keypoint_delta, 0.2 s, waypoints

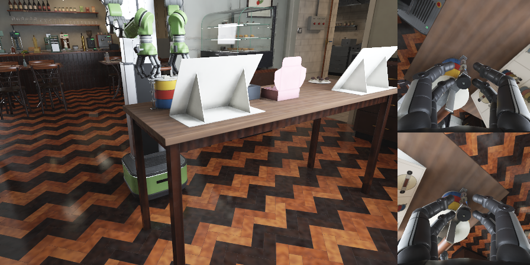R -247 166 1279, 0 100 0, -93 0 37, 34, tips 18 -25 147, 18 25 147, -18 25 147, -18 -25 147. L -100 167 1391, 1 100 0, 93 -1 -37, 34, tips 18 25 146, 18 -25 147, -18 -25 147, -18 25 147. Base. Camera 1160, -1 34 94, 100 2 0

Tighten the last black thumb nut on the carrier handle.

R505499499509499515493500483t500500500i500500500m500500500r500500500 L495500500498500518499499485t500500500i500500500m500500500r500500499 B500500500
